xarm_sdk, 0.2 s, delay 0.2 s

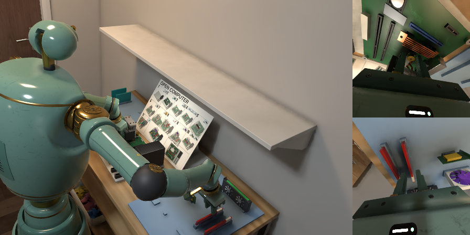R 348 -587 80, 26 -6 -96, 23 97 0, 25. L 397 -6 61, 29 1 -96, -2 100 0, 27. Base. Camera -404 -942 964, 68 51 -53, 66 -75 11
right.set_servo_cartesian([347.9, -587.5, 79.6, 179.8, 15.3, 166.7])
right.set_gripper_position(194)
left.set_servo_cartesian([396.8, -6.2, 61.2, 179.7, 16.8, -178.7])
left.set_gripper_position(207)
base.move(0.0, 0.0, 0.0)

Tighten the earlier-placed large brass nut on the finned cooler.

right.set_servo_cartesian([347.9, -586.7, 79.1, 179.8, 15.3, 166.7])
left.set_servo_cartesian([397.2, -6.5, 60.8, 179.7, 16.8, -178.7])
left.set_gripper_position(0)
